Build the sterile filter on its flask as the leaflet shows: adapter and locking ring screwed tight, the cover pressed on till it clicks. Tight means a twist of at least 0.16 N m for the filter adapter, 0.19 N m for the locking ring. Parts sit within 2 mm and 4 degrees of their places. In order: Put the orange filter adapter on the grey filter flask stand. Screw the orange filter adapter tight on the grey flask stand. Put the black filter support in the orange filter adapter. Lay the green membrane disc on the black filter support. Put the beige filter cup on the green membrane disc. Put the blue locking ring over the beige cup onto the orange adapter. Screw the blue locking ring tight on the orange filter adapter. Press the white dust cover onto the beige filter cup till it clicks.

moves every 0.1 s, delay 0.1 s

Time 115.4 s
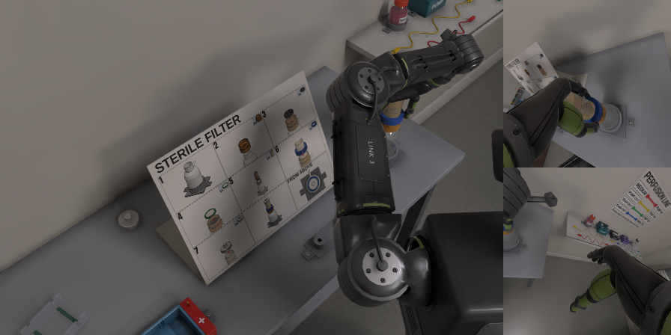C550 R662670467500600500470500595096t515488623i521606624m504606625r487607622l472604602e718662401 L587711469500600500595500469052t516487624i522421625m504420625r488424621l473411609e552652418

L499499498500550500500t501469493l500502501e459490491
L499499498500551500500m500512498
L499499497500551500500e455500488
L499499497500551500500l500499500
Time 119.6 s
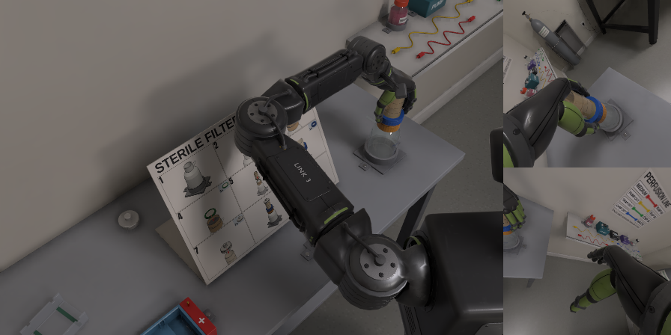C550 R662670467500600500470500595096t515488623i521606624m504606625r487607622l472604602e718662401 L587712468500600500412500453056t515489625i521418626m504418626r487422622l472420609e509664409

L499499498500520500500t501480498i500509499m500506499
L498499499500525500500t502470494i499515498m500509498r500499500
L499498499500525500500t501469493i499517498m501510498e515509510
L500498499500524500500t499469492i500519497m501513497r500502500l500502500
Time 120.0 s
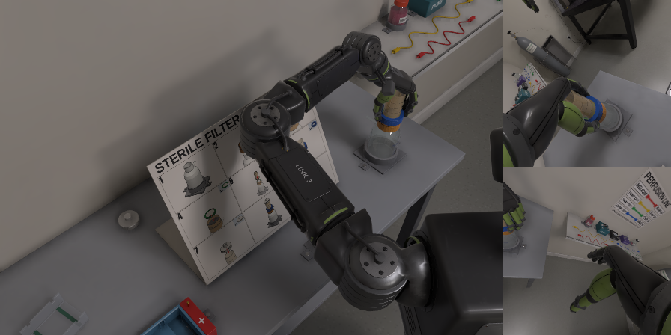C550 R662670467500600500470500595096t515488623i521606624m504606625r487607622l472604602e718662401 L587712468500600500403500477052t518486624i521418625m503418625r487424622l472422609e512668411

L500498499500523499500t498470493i500520497
L500498499500515499500
L500498498501506500500
Lt495469492m502512498
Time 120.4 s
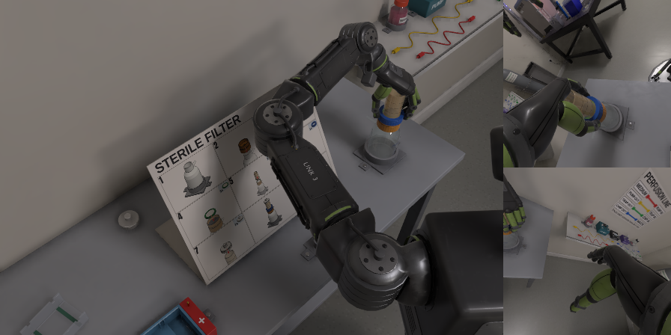C550 R662670467500600500470500595096t515488623i521606624m504606625r487607622l472604602e718662401 L587712468501600499400501507051t520486624i521419625m503419625r487425622l472423609e518671414

hold
L500498498500502500500
L499498499500510500500
L499498499500520500500t494469492e522500510
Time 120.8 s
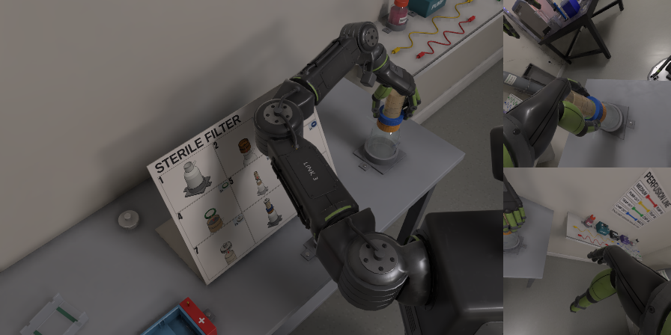C550 R662670467500600500470500595096t515488623i521606624m504606625r487607622l472604602e718662401 L587712468500600500400500509051t519485624i521419625m503419626r487426622l472424609e518671415

L499499499500524500500
L499499498500525500500t492469492
L499498498500526500500
L499498500500525500500t488470492m502512497
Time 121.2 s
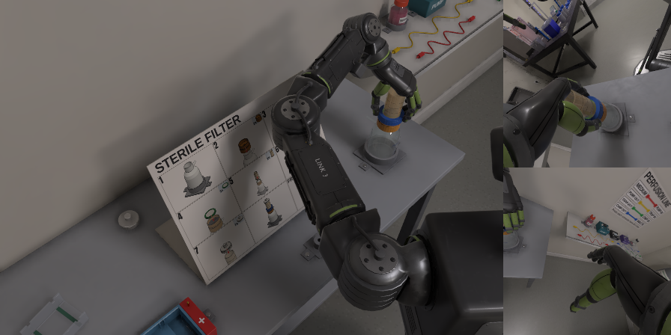C550 R662670467500600500470500595096t515488623i521606624m504606625r487607622l472604602e718662401 L587712468500600500408501539050t522485624i520419625m503419626r487426622l472424609e527671418

L500498500500517501500r501504499
Lt485470492m502513497
hold
Lt483470491r500502500
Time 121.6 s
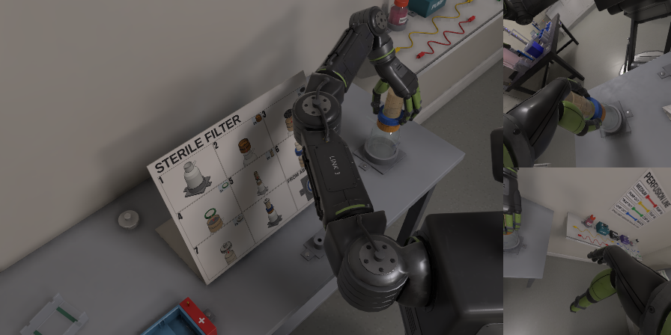C550 R662670467500600500470500595096t515488623i521606624m504606625r487607622l472604602e718662401 L586712468500600499419501559049t523484624i521420625m503419626r488427621l472424609e536671420

Lt488475494i500514498m502510498
L500499501501501500500t494491499i500505500m501504500r500501500
Lt500501500i500499500m500499500r500499500l500499500
Lt499503500i500497500m500497500r500497500l500497500
Lt498505500i500496500m500495500r500495500l500494500
Lt494515500i500487500m500487500r500485500l500485499
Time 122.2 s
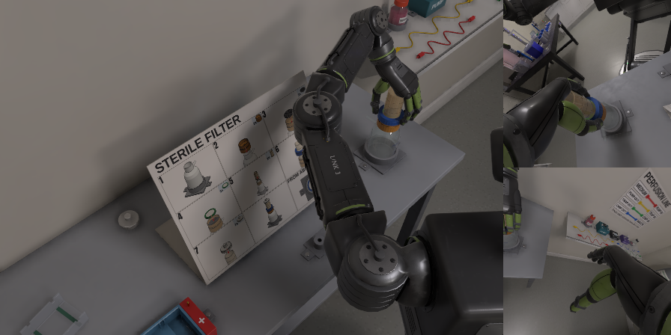C550 R662670467500600500470500595096t515488623i521606624m504606625r487607622l472604602e718662401 L587712468500600499420500560054t525487624i521418625m503417626r487425622l472422609e537671421

Lt493513500m500492500r500485500
Lt494507499i500495499m501496499r500489500
Lt496500500i500501500l500498499
Li500502500
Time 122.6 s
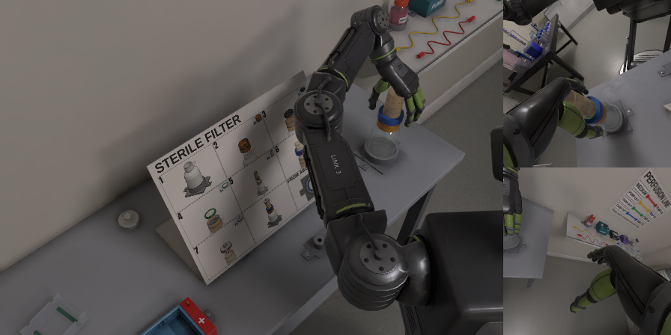C550 R662670467500600500470500595096t515488623i521606624m504606625r487607622l472604602e718662401 L587712468500600500420500560077t518500624i521406625m503408626r487409622l472407608e537671421

L498499498
Lt499499500
Ll500497499
hold
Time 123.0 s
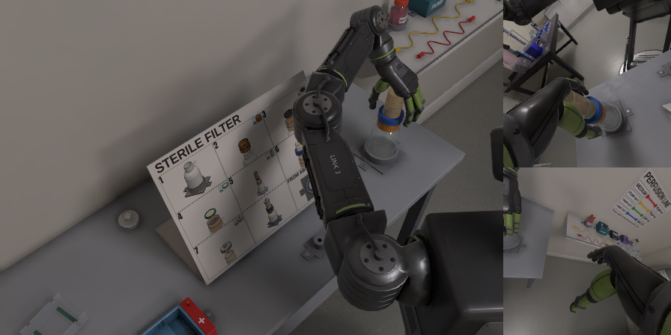C550 R662670467500600500470500595096t515488623i521606624m504606625r487607622l472604602e718662401 L586712468500600500420500560075t516498625i521408625m504408625r487408622l473410609e536671421

hold
L499490499
L499480499
L499470498e506482498
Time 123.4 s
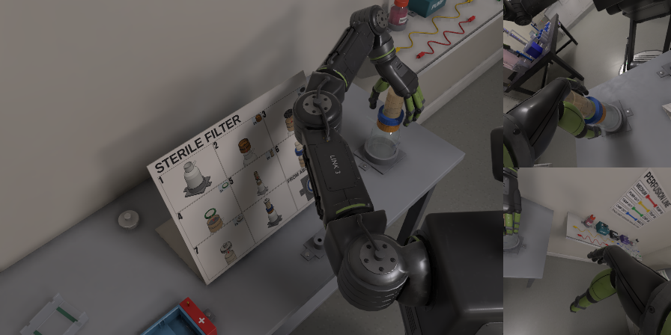C550 R662670467500600500470500595096t515488623i521606624m504606625r487607622l472604602e718662401 L586710468500600500420500560075t515498624i521408625m504408625r487408622l473407608e537670421

L499462498500499500500
L499454498500498500500
L497450498500497500500
L489449497500495500500
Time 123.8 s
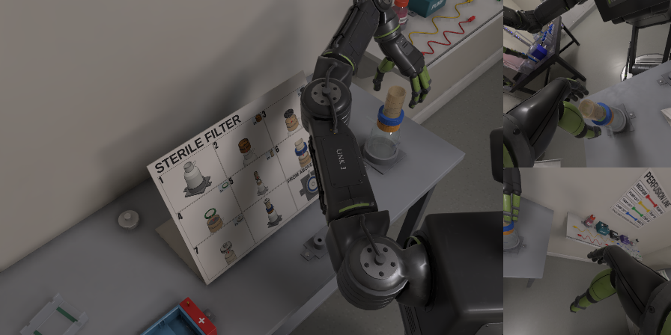C550 R662670467500600500470500595096t515488623i521606624m504606625r487607622l472604602e718662401 L586694468500600500419500559075t515498624i521408625m504408625r487408622l473407608e540661420

L481451496500494500500
L471456496500492500500
L463462495500491500500t500499500i500501500e488474489
L456469494500489500500t500499500m500501500e477477487
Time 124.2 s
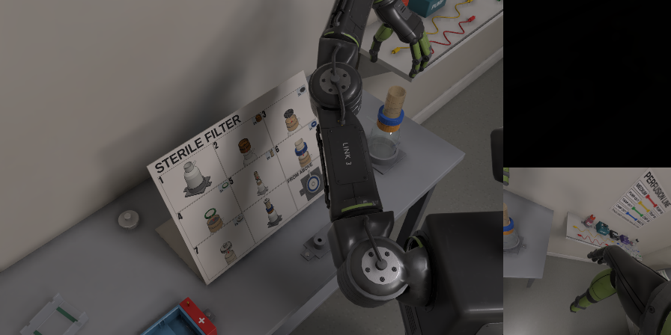C550 R662670467500600500470500595096t515488623i521606624m504606625r487607622l472604602e718662401 L579673468500600500414500551075t515498624i521408625m504408625r487408622l473407608e541651417

L452474493500487500500t499500500e470484486
L450481492500486500500t500501500e465491485
L449485492500485500500t500501500e464494484
L448489491500484500500t501500500
